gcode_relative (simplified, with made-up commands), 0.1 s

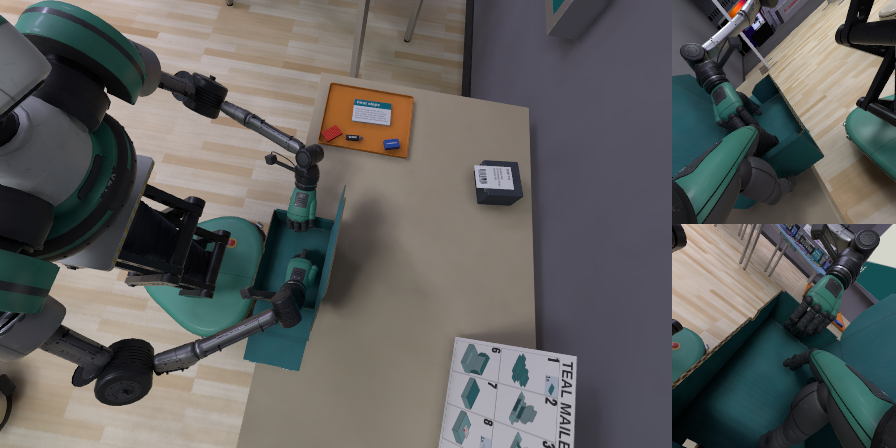R 451 -45 795, 2 3 -100, 4 100 3, 96, tips 15 -10 122, 23 104 125, 6 107 125, -10 41 66, -21 39 59. L 418 114 805, 0 -5 -100, 5 100 -5, 12, tips 15 -32 124, 21 -63 125, 4 -56 126, -13 -56 122, -28 -56 109. Base. Camera 538 -208 1756, -1 33 -94, 98 17 5

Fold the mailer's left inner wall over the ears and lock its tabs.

T2 G91 G1 X-0.1 Y0.7 Z0.1 A-3.0 B0.3 C0.4 S0.0
T2 M100 (thumb) 2.2 -11.6 -8.6
T2 M100 (index) -1.0 7.1 -3.3
T2 M100 (middle) -0.1 4.1 -2.0
